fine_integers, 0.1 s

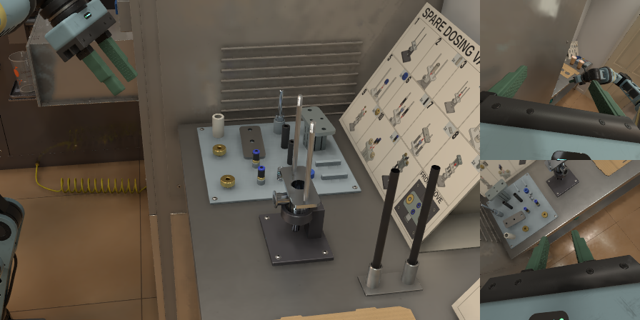R 522 -240 228, 59 -13 -79, -20 -98 1, 41. L 331 212 547, 70 -70 -14, -70 -71 7, 110. Base. Camera 741 -1064 646, -3 83 -56, 100 5 2
52217,-23975,22828,28935,-2885,9795,4050,33113,21249,54669,19024,-7109,16125,11000,0,0,0

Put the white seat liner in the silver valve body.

52290,-24042,22773,28950,-2886,9790,4050,33216,21146,54656,19040,-7113,16116,11000,1318,-2782,580
